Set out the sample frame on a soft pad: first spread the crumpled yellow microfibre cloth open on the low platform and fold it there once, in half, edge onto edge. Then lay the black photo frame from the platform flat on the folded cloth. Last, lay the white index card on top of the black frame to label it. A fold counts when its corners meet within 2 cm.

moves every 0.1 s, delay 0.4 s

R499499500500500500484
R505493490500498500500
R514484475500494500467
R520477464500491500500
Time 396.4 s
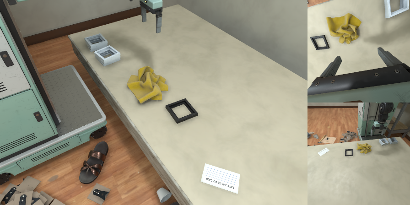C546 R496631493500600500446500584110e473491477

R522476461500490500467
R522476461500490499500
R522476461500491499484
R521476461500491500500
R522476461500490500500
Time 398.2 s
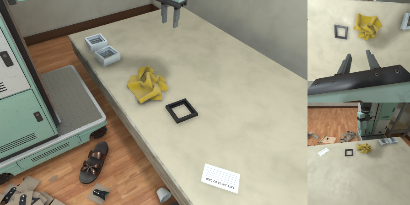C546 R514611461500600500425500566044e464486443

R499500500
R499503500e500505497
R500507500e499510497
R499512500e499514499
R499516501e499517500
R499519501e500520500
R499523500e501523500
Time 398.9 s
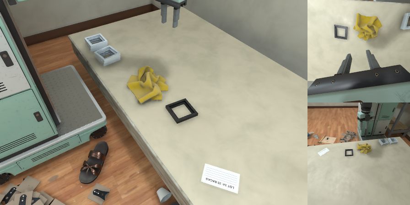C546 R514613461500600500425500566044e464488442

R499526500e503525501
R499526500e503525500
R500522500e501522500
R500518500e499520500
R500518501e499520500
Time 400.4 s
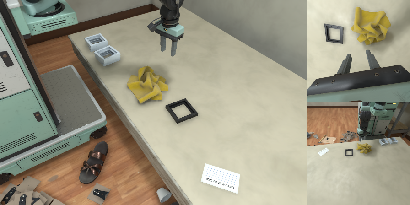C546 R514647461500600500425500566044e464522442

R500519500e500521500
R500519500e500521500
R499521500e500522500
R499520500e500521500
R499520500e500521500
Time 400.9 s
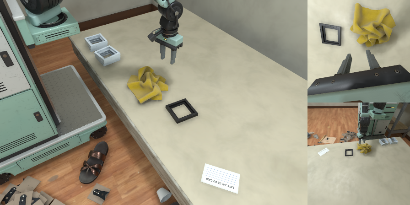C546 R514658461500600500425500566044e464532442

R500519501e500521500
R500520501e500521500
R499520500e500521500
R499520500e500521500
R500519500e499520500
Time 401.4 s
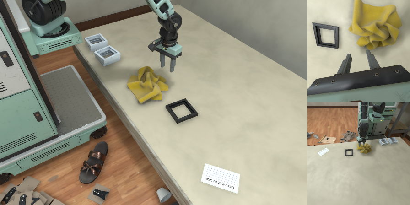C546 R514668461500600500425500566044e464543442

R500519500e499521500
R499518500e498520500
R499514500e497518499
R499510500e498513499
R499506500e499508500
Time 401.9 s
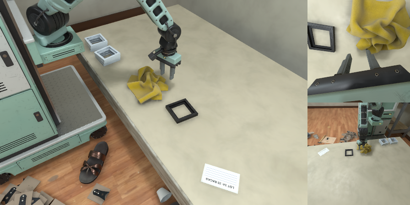C546 R514679461500600500425500566044e464554442

hold
hold
hold
hold
R499518500
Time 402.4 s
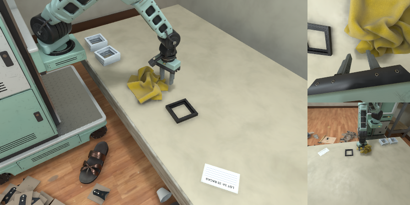C546 R514685461500600500425500566044e463560442

R498535501
R498535501
R500520500
R500509500
hold
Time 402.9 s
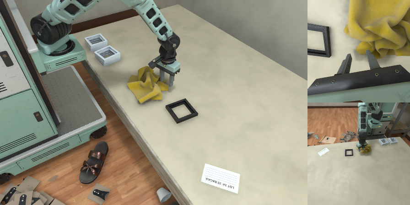C546 R514692461500600500425500566044e467564443

R500504500499500499460
R500503500499500499460
R500503500499500499460
hold
R500503500499500499462
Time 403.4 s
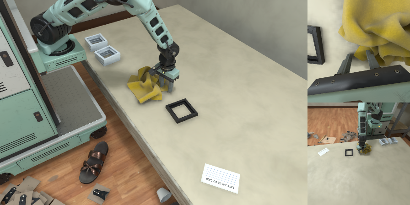C546 R514697461499600500425499566044e469568443

hold
hold
hold
hold
hold
hold
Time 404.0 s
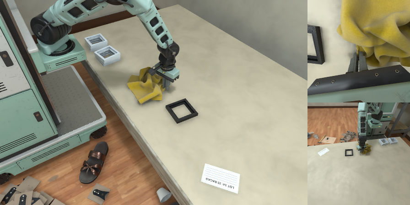C546 R514697461500600500425500566005e469567444

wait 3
R505484508500495499500
R511465516500489499500
R514453522500487499500
R513451522500487500500
R513451522500487500500e488484502
R514452522500486500500e491487502
R516459526500485500500e497493507
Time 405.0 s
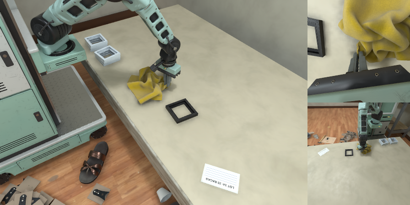C546 R518685467501600500417500556004e466562445

R519467533500484500500e504500512
R523480538500483500500
R526490541500482500500
R527499544500482500500
R527503545500482499500
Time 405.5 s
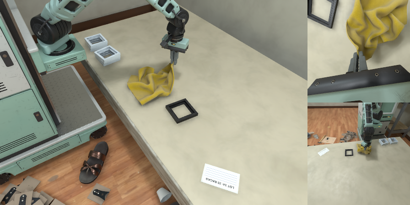C546 R525665478500600500407500536004e463556448

R526510543500482498500
R525517541500483497500
R524524538500485497500
R522528537501486497500
R522530535501486496500e518539524
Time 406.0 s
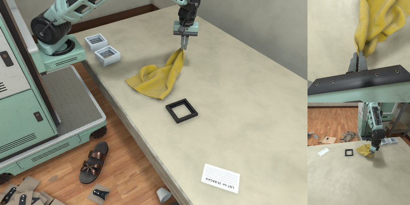C546 R538662500500600500400500505004e474568460

R522530535501485496500e517541527
R522530536500485496500e513542530
R522530536500486496500
R522530536501486496500
R522528535501486496500
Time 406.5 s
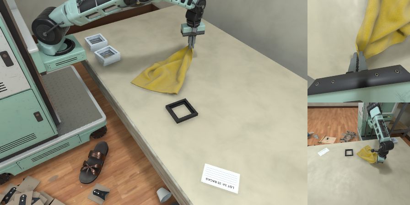C546 R550676520504600501403505478004e484588474

R520523532502490493500
R517516526503495491540
R511507516
hold
hold
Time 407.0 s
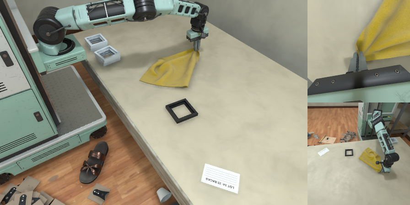C546 R561692539509600504412510454004e486612493

R500499499500500499500
hold
R499496500
R499479500
R500461500
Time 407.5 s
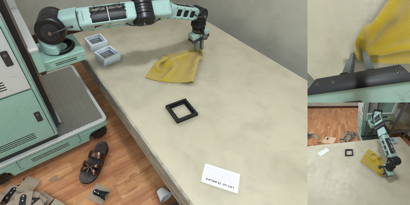C546 R565695544516599507414517452045e486615497

R500450500
R499454501
R500470500
hold
hold
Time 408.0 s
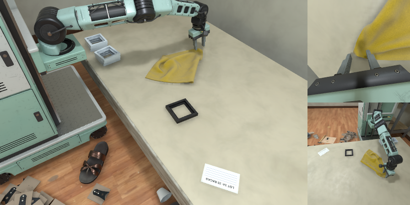C546 R565685544516598507414518452044e485606495

R499499500
hold
hold
R494502478500508502500
R489506457500516503497e503479459
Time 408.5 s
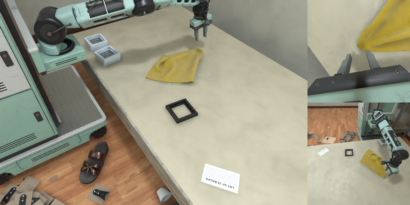C546 R565675544516598507414517452044e485602495

R487507445500520504500
R486507447500519505500
R486506447500519505500
R486507446500520505497
R486507447500520505500
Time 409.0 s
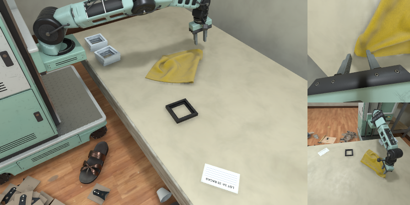C546 R562678530514599504406514469044e486595482

R486507446500520505500
R486507449500519505500
R487509449500518505500
R488516454500515504500
R489522460500511502497
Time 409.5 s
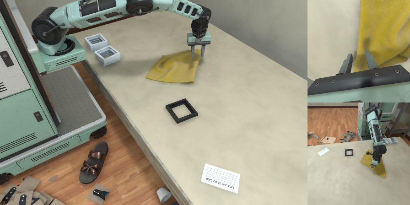C546 R555682502506600501400506504038e484587464

R493516476
hold
R499499499
hold
hold
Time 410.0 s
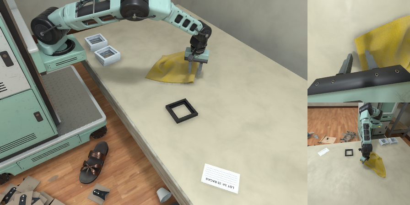C546 R550691480501600501404500527038e482587452

R500498501
hold
hold
hold
R499509500e502508498
R498518500e504513498
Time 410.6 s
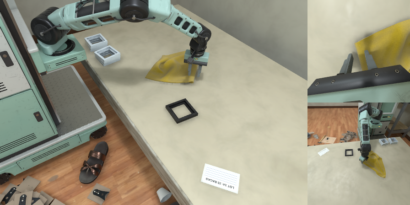C546 R550691480501600500404501526035e482587452

R498518500e505513500
R499511501e504509501
R499506500
R499503500
R499503500500500500465
hold
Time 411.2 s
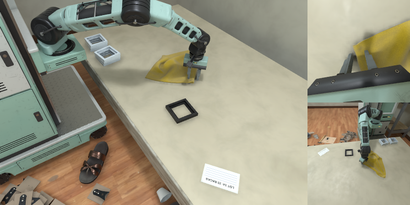C546 R550697480501600500404500526035e483592452

hold
hold
hold
hold
hold
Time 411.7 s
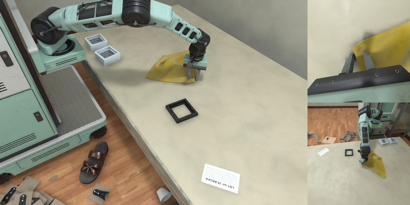C546 R549697481500600501404500526005e483592452

hold
R500482499
R501463499499500499500
R502457500497500495500
R501466500495500490500
R503479499492499483500
R503488499490499477500
R503493499488498475500
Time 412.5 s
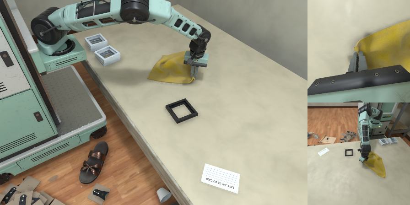C546 R550688480502600500404502526005e481584452

R502495499489498476500e487472556
R500505501492498482500
R497515501494499489500
R495525502496500497500
R492529502498500502500
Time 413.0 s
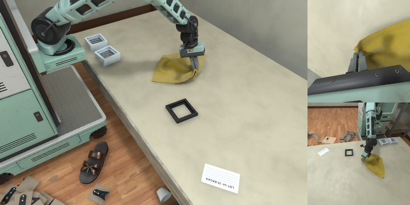C546 R552680480536592484410539521005e473565469

R488525503499500504500
R485514505500500503521
R489505503500500502500
R495501501
hold
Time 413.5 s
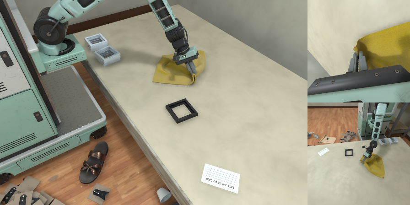C546 R548692481545587478414548516005e475570484

hold
hold
R498496501
R492483504502501503500
R487471507504501507506
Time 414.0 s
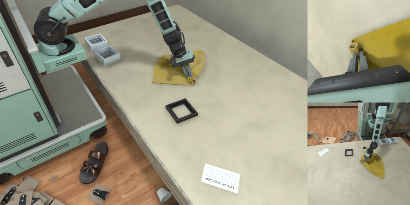C546 R546694481543588478413547516026e475571485

R487475506507502513500
R490487504510502520504
R492492503513503524500
R492491504515503526500e511531443
R494492504512502520500e508526462
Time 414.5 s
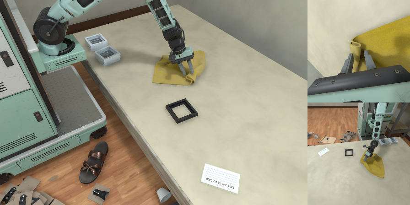C546 R542687483537591481410540519032e473565474

hold
R499499502502500502500
hold
R499499500
R505500497
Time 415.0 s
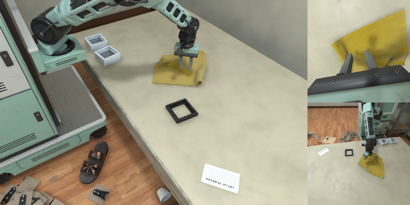C546 R539683485501600499404501527036e477575453

R525503490
R543508483
R551514481500501500500
R543516484
R525511490
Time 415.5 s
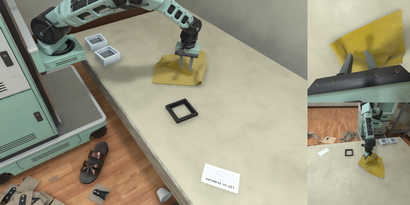C546 R541683484500600500404500527036e478578452

hold
hold
hold
hold
hold
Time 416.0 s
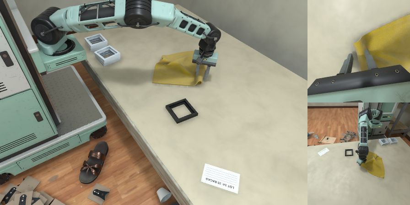C546 R560690477500600500404500528036e485596455

hold
R500498499
hold
hold
hold
R499510500
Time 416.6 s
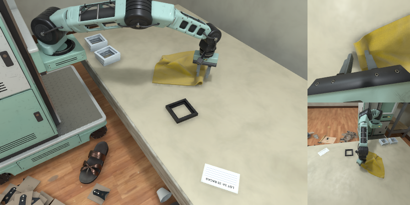C546 R560690477500600500404500528036e485596455

R499520500
R499521501
R500513501
R500506500
hold
R499502500500500500464
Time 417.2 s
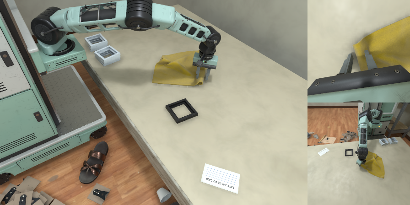C546 R560695477500600500404500528036e486600456

hold
hold
hold
hold
hold
hold
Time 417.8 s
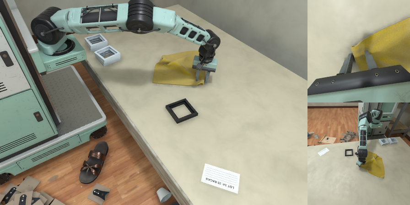C546 R560697477500600500404500528036e486601456

hold
hold
hold
R501485500496500488500
R503468499493500477500
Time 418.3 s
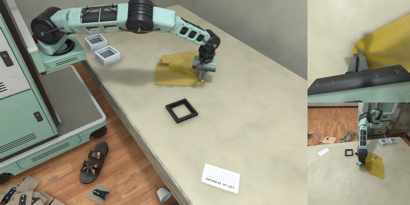C546 R560697477500600500404500528006e486601456

R503466498491500472500e479434511
R503478499492500473500e482448530
R502488501494499479500e488466538
R501491500497500487500e493480532
R501495499498500491500e496490526
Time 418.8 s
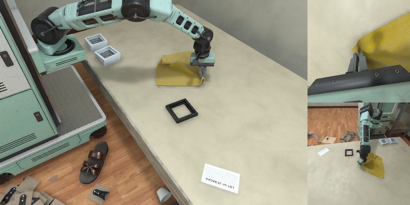C546 R561688476530595490409532526006e481582457

R501496500498500492500e497493526
R501496500497500492500e496495531
R501495500497500492500e496496534
R501496499497501493500e496498530
R500496499497501493500e497499520
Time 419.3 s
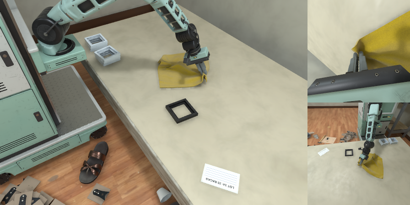C546 R562685476549586486417551524005e477571473

R500496499497501491500
R501494500496500487500
R503492500496500484500
R503492501497499484500e504505474
R502494501498499490500e503504484
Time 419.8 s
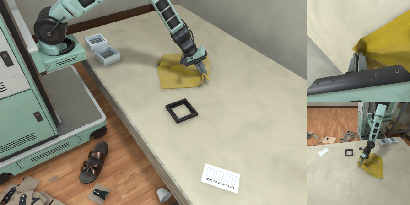C546 R562684476559578482425562521005e475570483

hold
R500498501
R499499500500500499500
hold
hold
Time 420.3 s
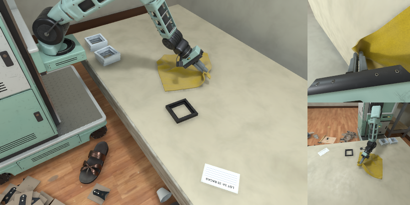C546 R563681476573564479438576518005e477571473

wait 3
R501511500
R503524500500500500500
R504528499501500503500
R506522498501500505500
R512513496501500505500
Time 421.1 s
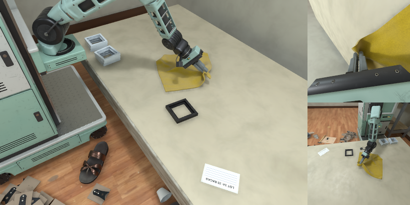C546 R563682476574564479439577518005e478573473

R517506495501500505521
R513500497
R504498499501500501500
hold
hold
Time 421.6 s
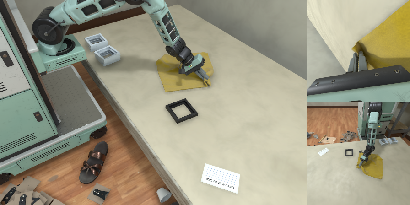C546 R568694475569569480433572519005e482582474

hold
R498497500
R488485503
R479474506500500502503
R482478505501500505500e486473514
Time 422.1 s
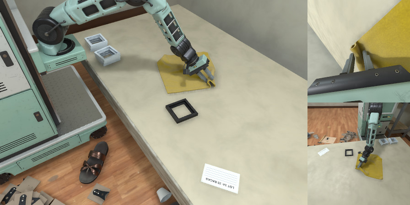C546 R570693474568571480432571520026e482582474

R491491502502500508500e491486523
R494499500502500509500e494496534
R497498501503500508500e494500543
R498499502504500508500
R498496503504500509500e491519567
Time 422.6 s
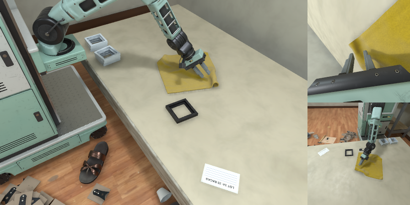C546 R563687475562576482426564521029e477573479

R496492505504499513503e491526559
R492491501505500520505e498527536
R490492502506501524500e506524512
R489493501507501526507e513522493
R489494501507500526500e517522481
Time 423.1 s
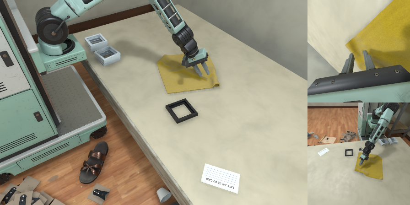C546 R562686477549586487417550524029e473579507

R490493500507500525500
R492494500505500517500
hold
hold
hold
